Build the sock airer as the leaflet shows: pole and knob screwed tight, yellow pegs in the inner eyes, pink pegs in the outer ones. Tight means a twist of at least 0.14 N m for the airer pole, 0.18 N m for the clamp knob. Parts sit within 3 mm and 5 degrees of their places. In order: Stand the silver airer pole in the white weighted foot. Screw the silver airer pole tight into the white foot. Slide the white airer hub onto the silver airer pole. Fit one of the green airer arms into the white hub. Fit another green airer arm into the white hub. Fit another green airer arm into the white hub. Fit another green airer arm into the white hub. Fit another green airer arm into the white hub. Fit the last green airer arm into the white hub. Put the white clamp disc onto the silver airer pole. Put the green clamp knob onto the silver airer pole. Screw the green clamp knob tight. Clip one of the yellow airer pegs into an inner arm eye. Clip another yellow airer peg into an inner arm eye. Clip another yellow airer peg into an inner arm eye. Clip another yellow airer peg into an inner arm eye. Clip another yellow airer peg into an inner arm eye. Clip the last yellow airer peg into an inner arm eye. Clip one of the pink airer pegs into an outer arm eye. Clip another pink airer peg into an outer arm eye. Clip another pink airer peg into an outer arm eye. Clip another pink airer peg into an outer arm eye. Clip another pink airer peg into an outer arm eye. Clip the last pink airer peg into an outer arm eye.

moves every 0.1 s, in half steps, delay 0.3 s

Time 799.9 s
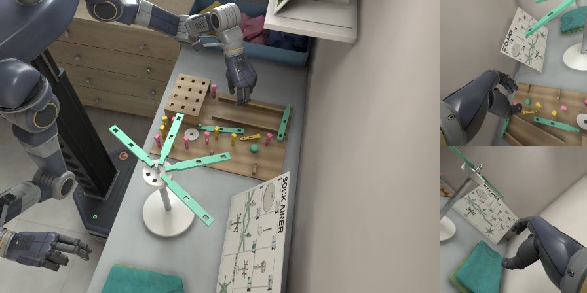C559 R414711298556581483582443500070t515504625i524589626m506589625r490540566l479539560e378734358 L518705419499600499450500586032t515476625i524430625m506429626r490460566l479461559e475704492

L564554533500466500500
L565550529499466498500
L569548528499466498500
L569546528501466498500
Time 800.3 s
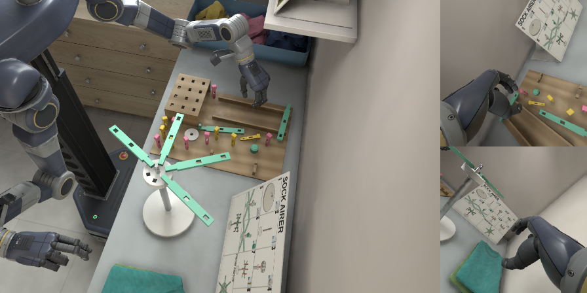C559 R414711298556581483582443500070t515504625i524589626m506589625r490540566l479539560e378734358 L531718428499600500429500571032t515476625i524430625m506429626r490460566l479461559e470710494

L569544528501466498500e510490493
L570544527499468498500
L572550531499468498500
L566558533499474498500
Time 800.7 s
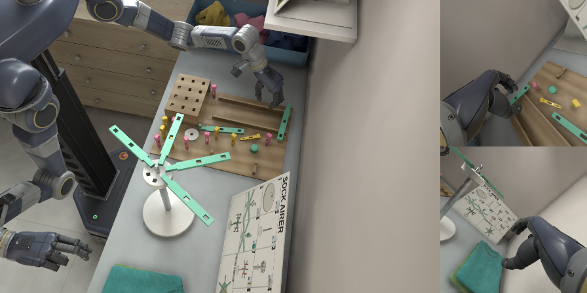C559 R414711298556581483582443500070t515504625i524589626m506589625r490540566l479539560e378734358 L546729434500600500413500550032t515476625i524430625m506429626r490460566l479461559e469710492

L557568531499484498500
L546574528499492498500
L531574522
L518566513
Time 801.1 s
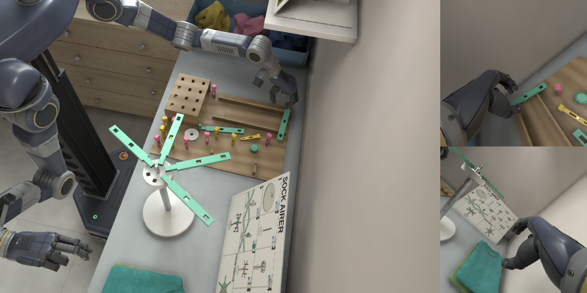C559 R414711298556581483582443500070t515504625i524589626m506589625r490540566l479539560e378734358 L562740441500600500404500529032t515476625i524430625m506429626r490460566l479461559e472708489

L510552507
L503534503
L500516500
hold
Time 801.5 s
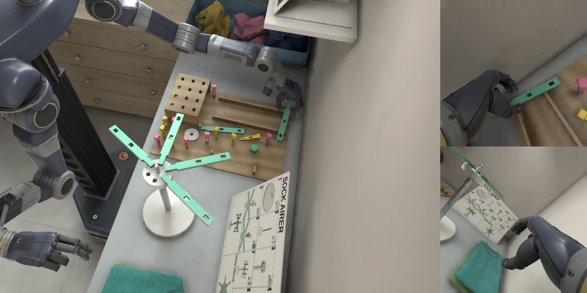C559 R414711298556581483582443500070t515504625i524589626m506589625r490540566l479539560e379734358 L569755446500600500403500526032t515476625i524430625m506429626r490460566l479461559e473708486

hold
hold
hold
L498500501
L498498501
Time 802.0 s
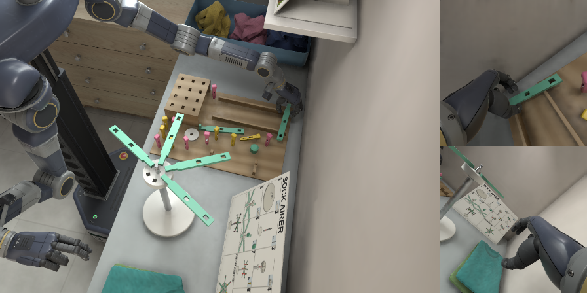C559 R414711298556581483582443500070t515504625i524589626m506589625r490540566l479539560e379734358 L570760446500600499403501526032t515476625i524430625m506429626r490460566l479461559e473708485

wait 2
L500504500
L502508499
L504512499
L504514499
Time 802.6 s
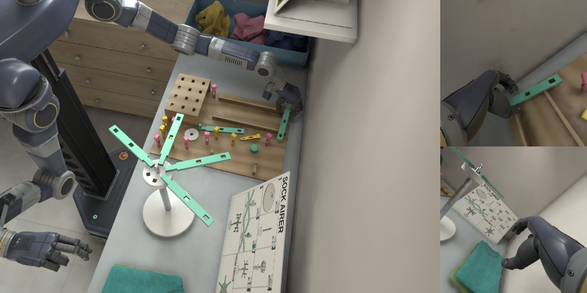C559 R414711298556581483582443500070t515504625i524589626m506589625r490540566l479539560e379734358 L570760446500600499403501526032t515476625i524430625m506429626r490460566l479461559e473708485

L502516499
L500518500
L498518501
L498518501
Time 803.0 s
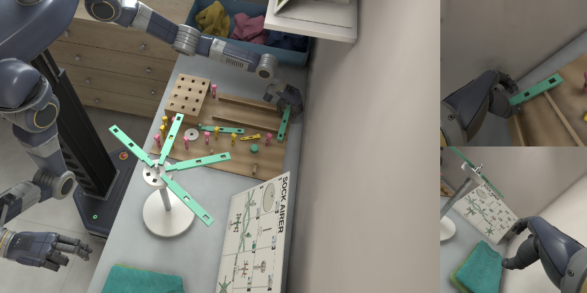C559 R414711298556581483582443500070t515504625i524589626m506589625r490540566l479539560e379734358 L571762446500600500403500526032t515476625i524430625m506429626r490460566l479461559e474707484

L498516501
L499512502
L498506501
hold
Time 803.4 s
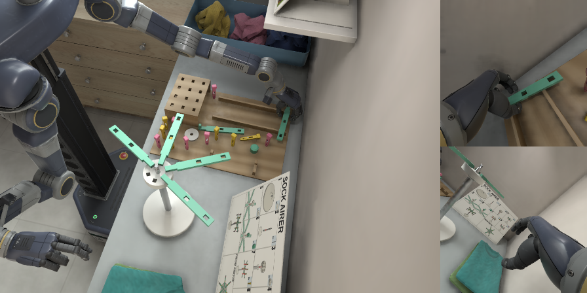C559 R414711298556581483582443500070t515504625i524589626m506589625r490540566l479539560e379734358 L571766446500600499403501526032t515476625i524430625m506429626r490460566l479461559e474708482

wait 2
L500502500t500494500i500504500m500506500
L500504500
Lt500494500i500504501m500506500
Lt500495499i500504500m500506499
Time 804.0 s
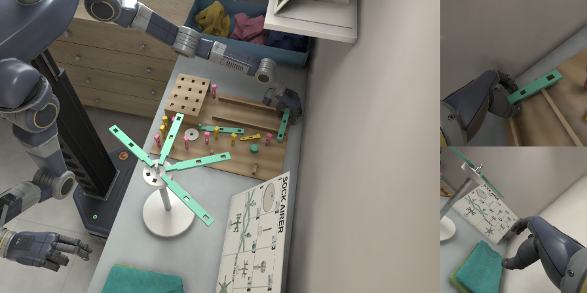C559 R414711298556581483582443500070t515504625i524589626m506589625r490540566l479539560e379734358 L571767446500600499403501526032t515476625i524430625m506429626r490460566l479461559e474708482

Lt500500499i500506500m500503500
Li500507500m500501500
Li500503500
Lt501490498i499502499m500505498r500500499l500500499
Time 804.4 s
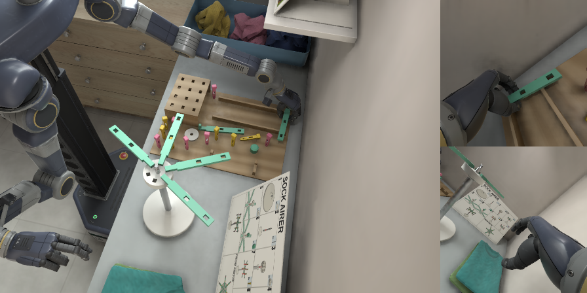C559 R414711298556581483582443500070t515504625i524589626m506589625r490540566l479539560e379734358 L571767446500600499403501526020t515470625i524435626m506436626r490460566l479461559e474708482

Lt502481495i498505497m500509496r500500497l500500497
Lt503475492i498509496m499511495l501500497
Lt502478492i498510496m499511495r500500497
Li499511496r500500497l501499498
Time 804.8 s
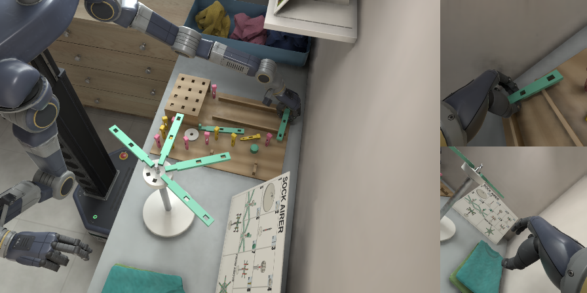C559 R414711298556581483582443500070t515504625i524589626m506589625r490540566l479539560e379734358 L571767446500600499403501526018t515471624i524438626m506437626r490460565l479461559e474708482

Lt501484495i499508498m500509497r500500498l500500498
Lt500495499i500503499m500503499r500500501l500501500
Lt500501500i500499500m500499500l500501501
Lt500502500i500498500m500498500
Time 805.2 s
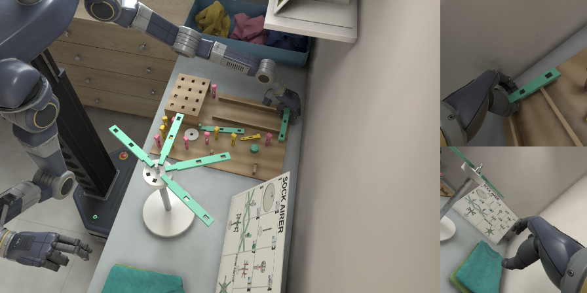C559 R414711298556581483582443500070t515504625i524589626m506589625r490540566l479539560e379734358 L571768446500600499403501526017t515469624i524438625m506437625r490460561l479460556e474708482

Lt500502500i500497500m500497500
hold
hold
Li500499500m500499500r500500502l500500501
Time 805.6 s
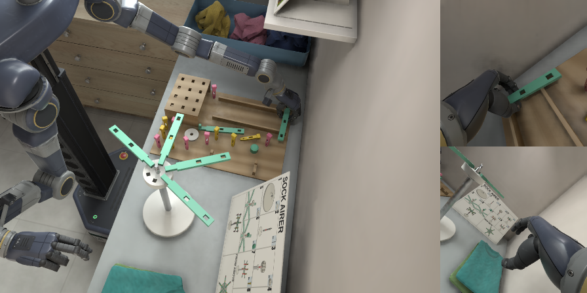C559 R414711298556581483582443500070t515504625i524589626m506589625r490540566l479539560e379734358 L571768446500600499403501526021t515472624i524436625m506435626r490460563l479461556e474708482

Lt500501500i500499500l500500502
L498500501r500500502
L498498501i500499500r500500502l500500502
hold
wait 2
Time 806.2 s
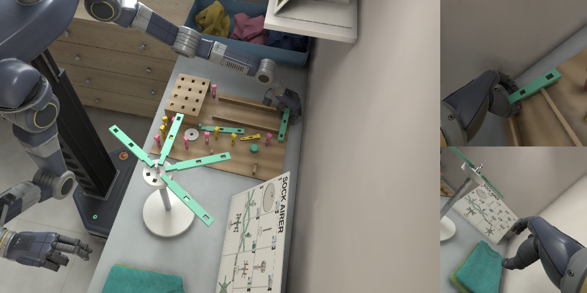C559 R414711298556581483582443500070t515504625i524589626m506589625r490540566l479539560e379734358 L571767446500600499403501526025t515473624i524433625m506433626r490460565l479461558e474708482

Lt500496500i500504500m500506499
hold
Lt500496500i500505500m500505500
Lt500501500i500505500m500499500
Li500503500
Lt501491498i499503499m500505498r500500499
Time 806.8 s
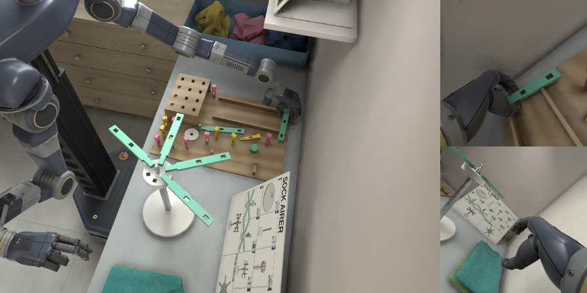C559 R414711298556581483582443500070t515504625i524589626m506589625r490540566l479539560e379734358 L571767446500600499403501526020t515471624i524436625m506437625r490460566l478461559e474708482

Lt502481495i498506498m499509497r500500497l501499498
Lt503475492i498509497m499511496
Li499510496r500500497l501499497
Li499511496m500512495r500500497
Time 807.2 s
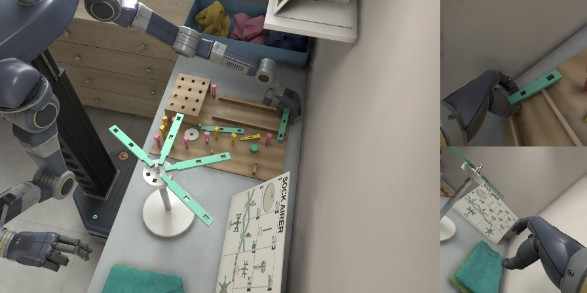C559 R414711298556581483582443500070t515504625i524589626m506589625r490540566l479539560e379734358 L571767446500600499403501526020t515472624i524438626m507437625r490460566l478461559e474708482

Lt502478492r500500497l500500498
Lr500500497l500500498
hold
Lr500499497l500499498
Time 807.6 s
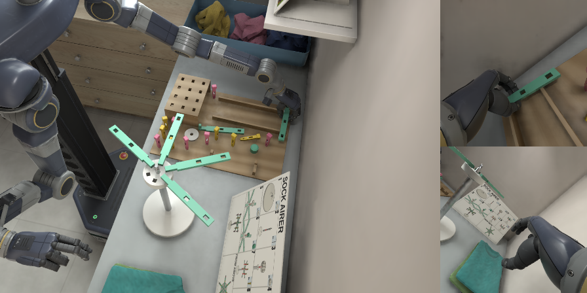C559 R414711298556581483582443500070t515504625i524589626m506589625r490540566l479539560e379734358 L571767446500600499403501526017t515469624i524438625m506438625r490460562l479460556e474708482

hold
L501492502r500499498l500499498
L501478504
L499458504r500499499l500499498
L496440507e505490524
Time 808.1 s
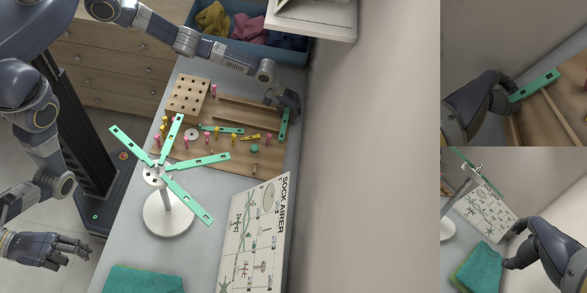C559 R414711298556581483582443500070t515504625i524589626m506589625r490540566l479539560e379734358 L571767446500600500403500526017t515469624i524438625m507438625r490459558l479459553e474708482

L490426509
L478416509r499499499
L462416505
L447420505
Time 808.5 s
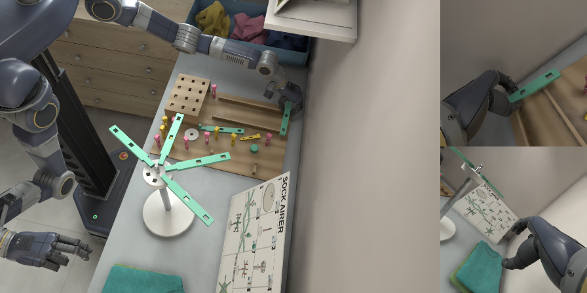C559 R414711298556581483582443500070t515504625i524589626m506589625r490540566l479539560e379734358 L571756447501600499403501526017t515469624i524438625m507438625r490458557l478458551e474707485

L437424499
L430430495501500502500
L428434488e489506518
L426438482
